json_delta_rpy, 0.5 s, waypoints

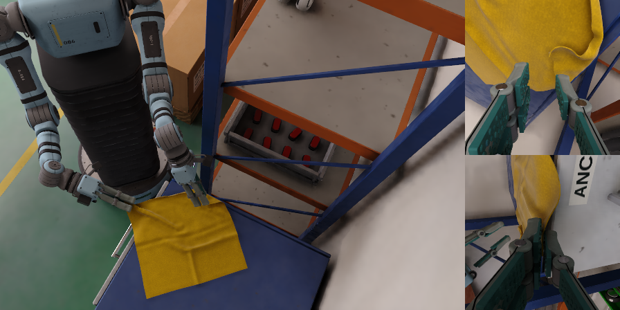R 595 -6 1126, 56 78 -29, -17 -23 -96, 2. L 651 205 1173, 53 23 -82, -82 40 -41, 27. Camera 1025 68 2367, -36 21 -91, 33 94 8

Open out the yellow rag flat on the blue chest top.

{"right": {"position": {"x": -0.1, "y": 0.1, "z": 0.2}, "grip": 0.00}, "left": {"position": {"x": 10.7, "y": 8.5, "z": -15.4}, "rotation": {"roll": 3.9, "pitch": 10.9, "yaw": -22.3}}}
